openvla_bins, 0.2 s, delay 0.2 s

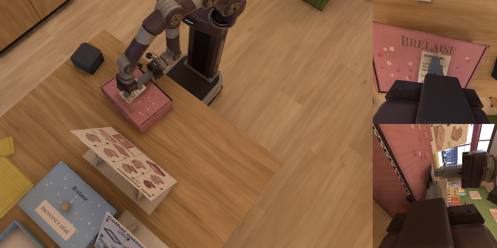R -224 -199 1415, -72 68 -13, -7 -26 -96, 0. L -281 -142 1388, -17 46 87, -69 -68 23, 0. Base. Camera 1355, 4 -37 -93

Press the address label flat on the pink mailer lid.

128 128 128 128 128 128 0 128 129 129 128 128 128 0 128 128 128
